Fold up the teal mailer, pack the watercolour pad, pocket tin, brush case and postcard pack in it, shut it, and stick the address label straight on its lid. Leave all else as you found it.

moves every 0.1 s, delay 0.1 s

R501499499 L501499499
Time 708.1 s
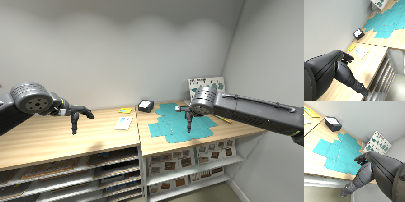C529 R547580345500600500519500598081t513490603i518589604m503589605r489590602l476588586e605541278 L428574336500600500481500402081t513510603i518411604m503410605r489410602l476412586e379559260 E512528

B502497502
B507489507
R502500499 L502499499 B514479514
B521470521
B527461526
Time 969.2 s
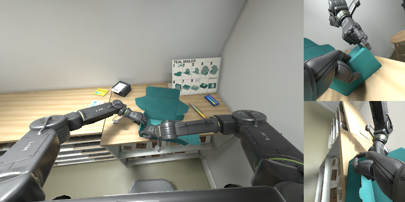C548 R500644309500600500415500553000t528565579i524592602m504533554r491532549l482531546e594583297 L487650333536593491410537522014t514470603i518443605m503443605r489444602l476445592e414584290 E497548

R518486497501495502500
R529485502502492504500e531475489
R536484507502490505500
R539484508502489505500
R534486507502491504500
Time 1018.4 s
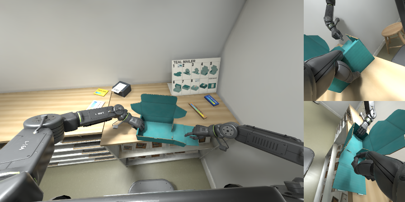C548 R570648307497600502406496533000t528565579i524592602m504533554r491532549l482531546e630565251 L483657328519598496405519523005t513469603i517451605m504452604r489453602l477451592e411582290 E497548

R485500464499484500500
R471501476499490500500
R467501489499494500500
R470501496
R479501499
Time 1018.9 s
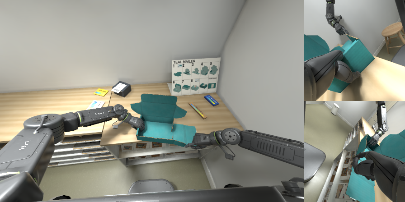C548 R561648298497600501402497518000t528565579i524592602m504533554r491532549l482531546e630567251 L483657328519598496405519523005t513469603i517451605m504452604r489453602l477451592e411582290 E497548

hold
hold
hold
hold
hold
hold
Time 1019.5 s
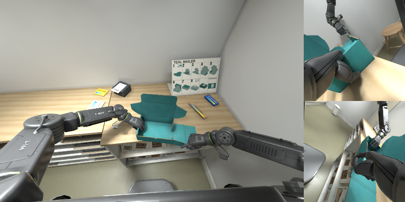C548 R559648298497600500402497518000t528565579i524592602m504533554r491532549l482531546e630569252 L483657328519598496405519523005t513469603i517451605m504452604r489453602l477451592e411582290 E497548

R499499499
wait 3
R502499503
R504499507500500499500
R507498514
R508497520500500498500
R507497526
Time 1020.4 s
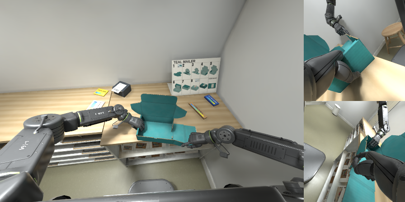C548 R561648302498600500402498518000t528565579i524592602m504533554r491532549l482531546e629570252 L483657328519598496405519523005t513469603i517451605m504452604r489453602l477451592e411582290 E497548

R503498529
R498499529
R493499528500499500500
R488498527
R484498526501498500500
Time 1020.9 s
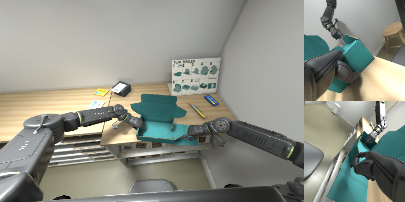C548 R559647313498600500401498517000t528565579i525591602m504533554r491532549l482531546e626576257 L483657328519598496405519523005t513469603i517451605m504452604r489453602l477451592e411582290 E497548

R479499523501497500500i499501499
R476499520501495500500
R473500515500494499500i499502499
R471499510500493500500
R470500505500492500500i499503499
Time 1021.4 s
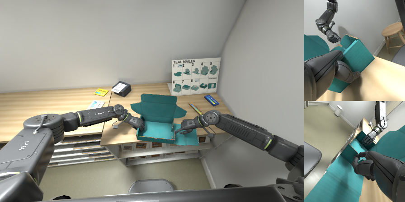C548 R551647320498600500401498510000t528565579i524591602m504533554r491532549l482531546e620585265 L483657328519598496405519523005t513469603i517451605m504452604r489453602l477451592e411581290 E497548

R469500499500491500500i499502500
R471500493500491500500
R473500487500491500500i500502499
R479500486501493500500
R485500486500495500500i501502499
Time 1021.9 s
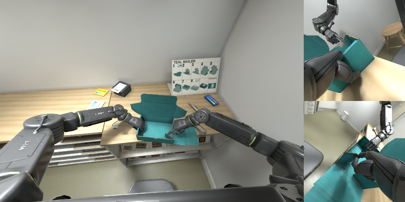C548 R540647317498600500400498498000t528565579i523592602m504533554r491532549l482531546e615590269 L483657327519598496405520523005t513469603i517451605m504452604r489453602l477451592e411581290 E497548

R492500491500497500500
R496500495
Ri501501500
hold
Ri502501500
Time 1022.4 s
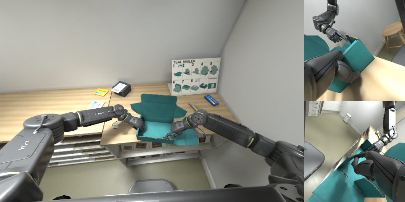C548 R538647315498600500400498496000t528565579i524593602m504533554r491532549l482531546e615590269 L483657327519598496405519523005t513469603i517451605m504452604r489453602l477451592e411581290 E497548

hold
Ri502501499 Lt500493498i500503499m500501500r500501500
Ri501500499 Lt500501500i500501500m500501500r500501500
Li500499500m500499500r500499500l500499500
Lt500501500i500498500m500498500r500498500l500498500
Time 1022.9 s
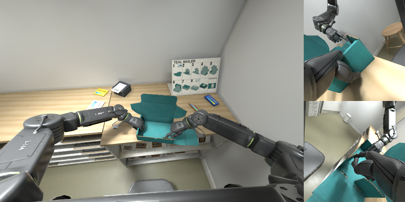C548 R538647315498600500400498496000t528565579i525593601m504533554r491532549l482531546e615590269 L483657327519598496405520523008t513471604i517450605m504451605r489453602l477451592e411581290 E497548

Lt500502500i500497500m500497500r500497500
Lt500503500i500497500m500497500r500496500l500497500
Ri500499500 Lt500510500i500490500m500491500r500492500l500490500
Ri500499501 Lt500514501i500483500m500488501r500488500l500484500
Li500482500m500488501l500484499
Ri500499501 Li500486499m500492500r500490500l501487499
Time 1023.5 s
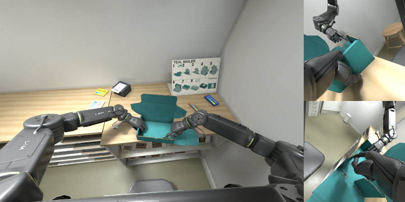C548 R538647315498600500400498496000t528565579i524592602m504533554r491532549l482531546e615590269 L483657327519598496405520523033t513481604i517433605m504439605r489440602l477436592e411582290 E497548

Ri500500501 Lt499506501i501496500m500496500l502488498
Ri500501500 Lt499507501i500503501l500498500
Lt499508500i500506500l500503500
Ri500498500 Lt499509500i500506500
Ri500499500 Lt499510500l500503501
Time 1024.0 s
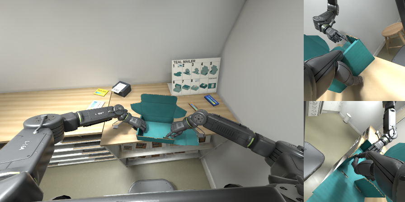C548 R538647315498600500400498496000t528565579i524592603m504533554r491532549l482531546e614590269 L483657327519598496405520523036t513483604i517433605m503435605r489435602l477431591e411581290 E497548

Ri501500499 Lt499510501
Ri501502499 Lt499510501
Ri501503499 Lt499510501l500501500
Lt499511501
Ri501502499
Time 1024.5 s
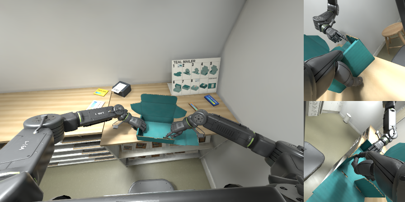C548 R538647315498600500400498496000t528565579i524592602m504533554r491532549l482531546e614590269 L483657327519598496405520522037t513484604i518435605m503435605r489435602l477432592e411581290 E497548

Lt499512501
Lt499513500
hold
Lt499514500
hold
R502500504500501500500i500501500 Lt499514501
R507500508500503500500 Lt499515501
R515499512500506500500
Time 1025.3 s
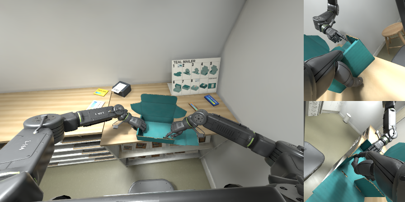C548 R539647316498600500400498497000t528565579i524593602m504533554r491532549l482531546e615590269 L483657328519598496405520522037t513485604i518435605m503435605r489435602l477433592e411581290 E497548

R523499513500508500500e510488495
R530499509500510500500i500499500 Lt498516500
R534499504500511500500 L498508499500500500500
R539499497500511500500 Lt498517499
R541499493501510501500
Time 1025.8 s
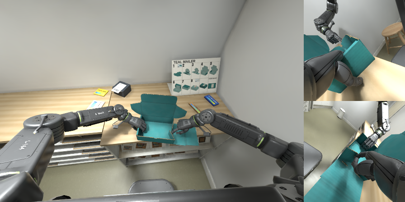C548 R552647319498600500401498511000t528565579i524592602m504533554r491532549l482531546e620584265 L483657328518598496404519522038t513485604i518435605m503435605r489435602l477433592e410581291 E497548

R538499491501508502500 Lt498517499
R532500491501506502500 Lt498517500
R521500494
hold
hold
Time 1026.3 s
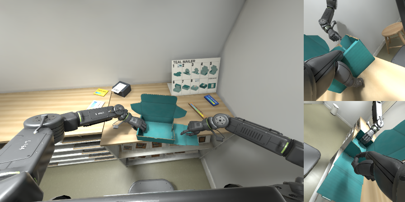C548 R563647316495600502402495518000t528565579i524592602m504533554r491532549l482531546e625577258 L483657328518598496404519522039t513486605i518435605m503435605r489435602l477433592e410581291 E497548

R500500500499500500500 Lt498517499
Lt498517499
hold
R499499500500500500500
Lt498516499
hold
R499501497501501501500 Lt498523498i500493500m500493500r500493500l500493500
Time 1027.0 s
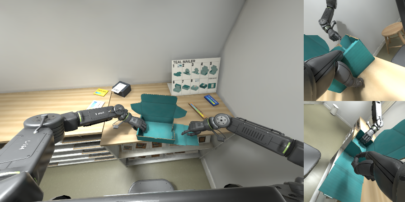C548 R563647316495600501402495518000t528565579i524592602m504533554r491532549l482531546e626576258 L483657328518598496404519522039t513487604i518435605m503435605r489435602l477433592e410581291 E497548

R501502494501503503500 L497506499
R505504488502507506500 Lt499522498
R509506483503511509500 L497505499
R512508478505513511500 L496503499
R514509476505515512500 L496502499t500516497
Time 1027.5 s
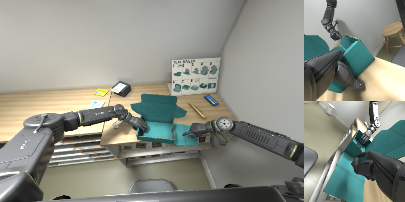C548 R565649311486599505405485527000t528565579i524593602m504533554r491532549l482531546e628572252 L483657327518598496404518522056t512496604i518428605m503428605r489428602l477426592e410581291 E497548

R515509475506516512500 L497501499t500512497
R516509475505516512500 L498499499t500506498
R513509476505515512500e503499471 L498497499t500503499l500501500
R513509477505514511500 L499494499500499500500t500495501
R513508478505514511500 L500491499t500490503l500500499
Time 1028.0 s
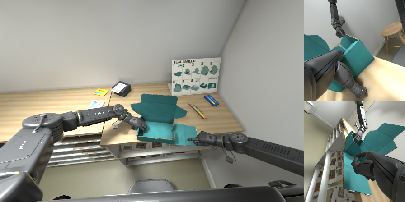C548 R570652303472595515415469543000t528565579i524593602m504533554r491532549l482531546e631567241 L483656327518598496404519522066t512507601i518428605m503428605r489428602l477426592e410580290 E497548

R512509478507514510500e487530441 L501486499500498501500t500488503l500499500
R509511478508514511500e479539434 L502482499500497501500
R505513478510514511500 L502479499501497502500
R502515479511514511500e461547436 L502478499501497502500t500497500
R500515481511514511500e453547441 L502477500501497502500l500499500
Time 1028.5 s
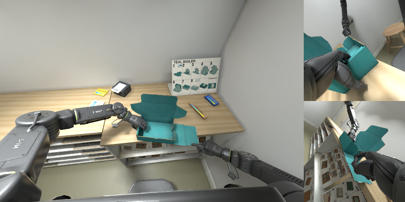C548 R573656295461586533433449554000t528565579i524593602m504533554r491532549l482531546e623582216 L484649327516599497403516519054t512494605i518428605m503428605r489428602l477426592e407575291 E497548

R498516482511514511500 L503477500500497502500
R497516481511514511500e443543455 L504478499500496503500
R496516482511513511500e441540462 L504478499500496503500
R496516483512513511500 L504478499500495503500
R495516486512513511500e439536481 L505479499501496503500
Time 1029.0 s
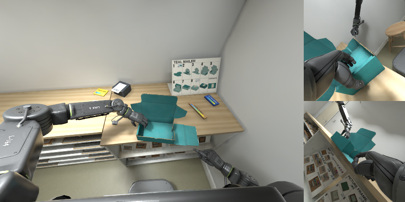C548 R573662289457574551450433556000t528565579i524593602m504533554r491532549l482531546e601599198 L485641327513599498402513514053t512493604i518428605m503428605r489428602l477425592e406568292 E497548

R493519495513512511500e440538495 L509483498500497502500
R492521504514511511500e442541510 L514489497500498501500
R490523510515510510500e447541523 L519494497
R490524512515509510500 L521496496
R491520512513508508500e464530531 L519498497
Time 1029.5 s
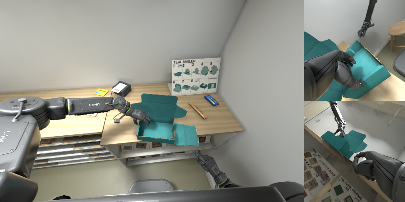C548 R570670290457554573472416546000t528565579i524593602m504533554r491532549l482531546e579615201 L491636327511599499401511511053t512493604i518428605m503428605r489428602l477425592e409564295 E497548

R492516510511506506500 L515498497
L509499497
R497504502503502502500 L505499498
R499501500
hold
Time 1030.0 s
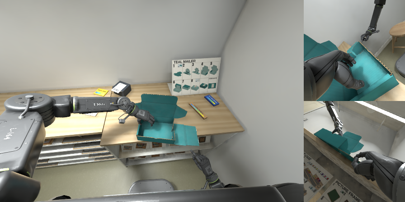C548 R568674293458544580480410539000t528565579i524593602m504533554r491532549l482531546e573620208 L495635326511599499401511511053t512493604i518428605m503428605r489428602l477425592e411563296 E497548

hold
L507505498501499503500t500497500i500503500m500503500r500503500l500502500
L515512496501498506500t500496500m500501500r500504500l500505500e521491513
L523521496501497508500t501485499i500508500m500504500l500505500
L527529496501496509500t500499500i500501500m500501500l500501499
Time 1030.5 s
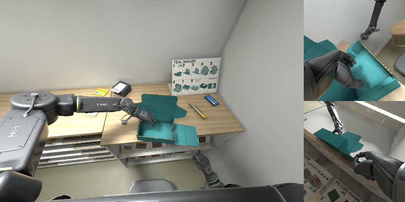C548 R568674293458544580480410539000t528565579i524593602m504533554r491532549l482531546e573620209 L500640326505600499400505508041t513485604i518433605m503431605r489431602l478432594e416562300 E497548

L523535497t501489499i500507500m500505500l499499498
L515538497t500505500i500499500m500501500
L507538497m500501500
L503535497l500498499
L501528497
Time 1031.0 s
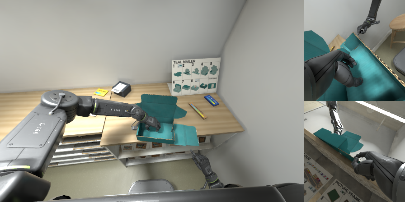C548 R568674293458544580480410539000t528565579i524593602m504533554r491532549l482531546e572620209 L505654325500600500400500506042t513488604i518433605m503433605r489432602l477431592e426568303 E497548

L501520498
L501513498
L499508499
L499509499
hold
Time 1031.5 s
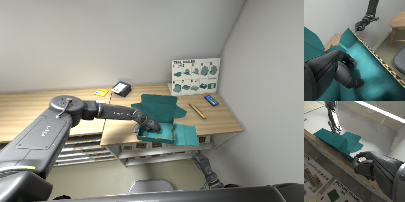C548 R568674293458544580480410539000t528565579i524593602m504533554r491532549l482531546e572620210 L505658326500600500400500506044t513490604i518434605m504434605r489432602l477430592e428572303 E497548

Li500499501m500498501
Li500498501
Lt499498501m500497501
hold
Rt500499502
Rt499487513i498499501m500499509r500498504l500500501 Lm499497501
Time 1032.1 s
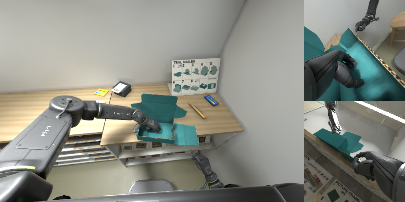C548 R568674293458544580480410539000t528565579i524593602m504533554r491532549l482531546e572620210 L505658326500600500400500506044t513489605i518433605m504433605r489432602l477430592e428572303 E497548

Rt494463526i496498502m500509534r500499524l501495510 Li500497501
Rt489440524i494495503m499535548r499517547l499505534 Lm499497501
Rt489441514i495497502m499555541r498548549l496533544 Li500497500
Rt489454501m499549520r498554531l492558530 Lt499498500i500496500m500497500
Rl496553508
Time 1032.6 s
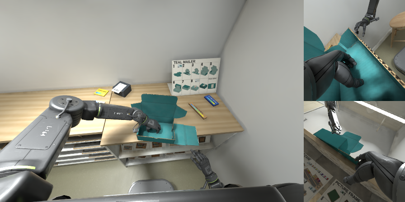C548 R568674293458544580480410539071t516501606i518589604m503579606r490567604l479557592e573620210 L505658326500600500400500506044t513489605i518433605m503432605r489432602l477430592e428572303 E497548

Rm500511499r500517499l498527496
Rr500511498l501509497 Lm500497501
R499495501t500508500i500495501m500495499r500497499l501492504 Li500496500m500498501
R498486502t500514501i500489501m500488500r500491499l500494503
R496474503t500514501i500488501m500488500l500491504 L498509499
